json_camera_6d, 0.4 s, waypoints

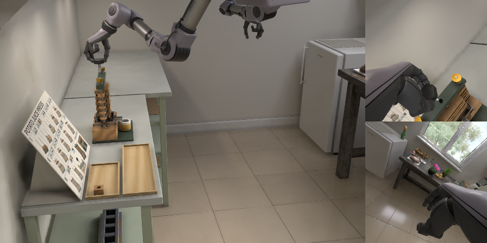R 382 -468 2280, 2 93 37, 100 -2 1, 39, tips 14 20 124, 23 74 125, 5 73 126, -11 40 66, -27 38 59. L -356 -267 1777, 1 93 38, 99 3 -12, 36, tips 15 -22 124, 23 -73 125, 5 -73 125, -12 -43 56, -28 -40 51. Base. Camera 757, -2 -93 -37
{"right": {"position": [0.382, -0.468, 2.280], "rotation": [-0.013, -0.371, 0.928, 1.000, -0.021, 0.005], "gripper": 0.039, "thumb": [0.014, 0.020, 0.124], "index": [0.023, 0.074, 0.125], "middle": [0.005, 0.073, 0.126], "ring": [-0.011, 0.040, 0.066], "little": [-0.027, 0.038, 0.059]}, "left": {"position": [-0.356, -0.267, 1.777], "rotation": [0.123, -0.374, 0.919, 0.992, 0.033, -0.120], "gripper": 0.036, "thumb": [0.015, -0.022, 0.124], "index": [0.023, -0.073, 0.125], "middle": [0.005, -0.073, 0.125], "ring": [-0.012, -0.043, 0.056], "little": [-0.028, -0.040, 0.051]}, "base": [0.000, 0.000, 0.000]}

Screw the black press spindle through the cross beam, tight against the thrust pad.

{"right": {"position": [0.382, -0.468, 2.280], "rotation": [-0.018, -0.373, 0.928, 1.000, -0.024, 0.010], "gripper": 0.040, "thumb": [0.015, 0.020, 0.124], "index": [0.023, 0.074, 0.125], "middle": [0.005, 0.074, 0.126], "ring": [-0.011, 0.040, 0.066], "little": [-0.027, 0.038, 0.059]}, "left": {"position": [-0.356, -0.261, 1.780], "rotation": [0.124, -0.375, 0.919, 0.992, 0.033, -0.120], "gripper": 0.021, "thumb": [0.018, -0.052, 0.114], "index": [0.022, -0.056, 0.121], "middle": [0.005, -0.057, 0.120], "ring": [-0.012, -0.043, 0.056], "little": [-0.028, -0.040, 0.051]}, "base": [0.000, 0.000, 0.000]}
